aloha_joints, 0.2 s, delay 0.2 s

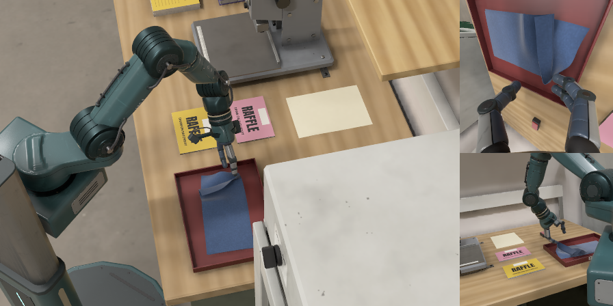R joints 45 -21 41 113 -45 45 -37, 375 -313 956, -32 -40 -86, 53 67 -51, 46, tips 0 -30 122, 10 30 123, -10 30 123. Torso joints 768. Camera -536 -986 2556, 48 35 -81, 55 -84 -4
[0.780, -0.374, 0.721, 1.965, -0.787, 0.777, -0.650, 0.43, 0.000, -0.030, 0.122, 0.010, 0.030, 0.123, -0.010, 0.030, 0.123, 0.768]

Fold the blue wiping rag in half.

[0.902, -0.311, 0.499, 2.060, -0.484, 0.672, -1.042, 0.43, 0.000, -0.030, 0.122, 0.010, 0.030, 0.123, -0.010, 0.030, 0.123, 0.768]
